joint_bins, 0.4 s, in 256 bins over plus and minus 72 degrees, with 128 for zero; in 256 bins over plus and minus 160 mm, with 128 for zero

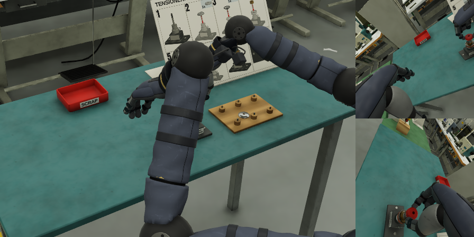R joints 87 6 -55 47 75 -76 -19, 700 1 113, 0 0 -100, 59 81 0, 11, tips 16 29 124, 15 64 126, 6 45 63, -10 42 56, -22 42 51. L joints 81 37 -34 100 55 -115 37, 562 241 228, 0 0 -100, -100 0 0, 96, tips 15 12 123, 21 -106 124, 4 -106 125, -13 -107 122, -28 -104 102. Torso joints 549. Base. Camera -95 804 852, 60 -56 -58, -67 -74 3

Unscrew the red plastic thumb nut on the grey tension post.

128 128 128 128 128 128 128 0 127 128 129 128 128 128 128 128 128 128 129 128 128 128 128 128 128 128 128 128 128 128 255 128 128 128 128 128 128 128 128 128 128 128 128 128 128 128 128 128 128 128
